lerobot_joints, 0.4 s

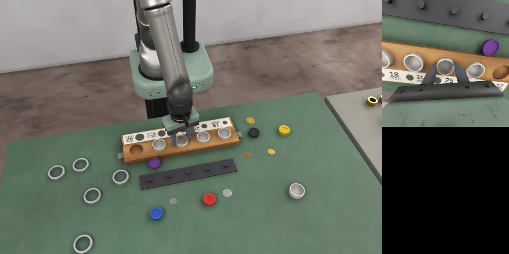R joints 14 22 20 134 -16 27 5, 400 20 37, 0 0 -100, 23 -97 0, 44. Torso joints 556. Base. Camera 1066 -98 919, -62 14 -77, 22 98 0
{"j1.pos": 14.4, "j2.pos": 21.7, "j3.pos": 19.6, "j4.pos": 133.6, "j5.pos": -16.1, "j6.pos": 26.5, "j7.pos": 5.0, "grip.pos": 40, "t1.pos": 555.5, "forward.pos": 0.0, "left.pos": 0.0, "turn_left.pos": 0.0}

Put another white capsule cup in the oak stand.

{"j1.pos": 14.4, "j2.pos": 21.7, "j3.pos": 19.6, "j4.pos": 133.6, "j5.pos": -16.1, "j6.pos": 26.5, "j7.pos": 5.0, "grip.pos": 49, "t1.pos": 555.5, "forward.pos": 0.0, "left.pos": 0.0, "turn_left.pos": 0.0}
